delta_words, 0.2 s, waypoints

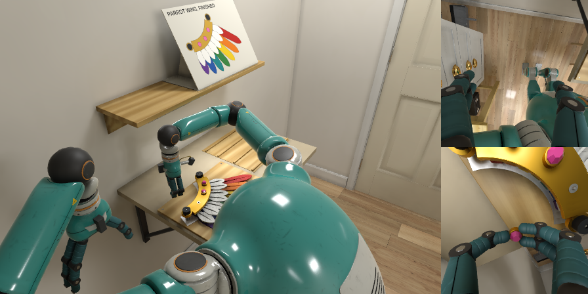R -180 722 852, -2 100 -1, 44 0 -90, 12, tips 0 -15 129, 12 14 131, -12 15 131. L -262 540 428, 0 100 0, 54 0 84, 126, tips 0 75 145, 12 -74 147, -12 -74 147. Base. Camera 774, -1 53 85, 100 2 0

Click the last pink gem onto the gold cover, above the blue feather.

R right 39 up 9 near 32 ccw 18 close 12t500504499i500497499m500495498 L up 1
